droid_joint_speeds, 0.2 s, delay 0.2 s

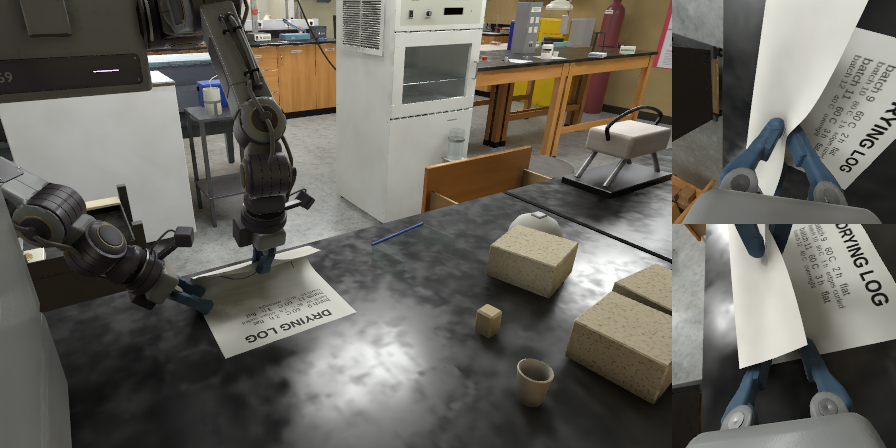R joints 68 -2 63 56 17 -17 65, 393 117 927, 0 71 -71, 100 1 0, 30. L joints 104 -4 -8 77 -12 -44 -82, 402 224 967, -28 0 -96, 96 0 -28, 1. Torso joints 735. Base. Camera 1043 4 1362, -78 44 -44, 49 87 0

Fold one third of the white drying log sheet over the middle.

[0.00, 0.00, 0.00, -0.01, 0.00, 0.00, 0.00, 0.58, -0.30, 0.04, 0.04, -0.46, 0.02, -0.18, 0.00, 0.99, 0.000, 0.000, 0.000, 0.00]
